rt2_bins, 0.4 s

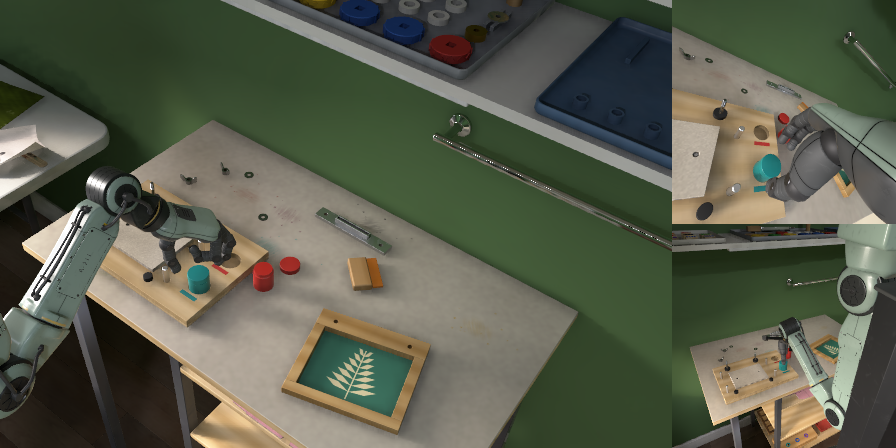R 478 84 100, 1 0 -100, 96 -27 1, 60, tips 19 16 149, 31 96 150, 8 95 150, -13 48 80. Base. Camera 19 -813 1148, 48 54 -69, 77 -63 5

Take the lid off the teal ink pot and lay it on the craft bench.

0 128 129 124 128 128 128 121 128 128 128 128 128 128 128 128 128 128 128 128 128 128 128
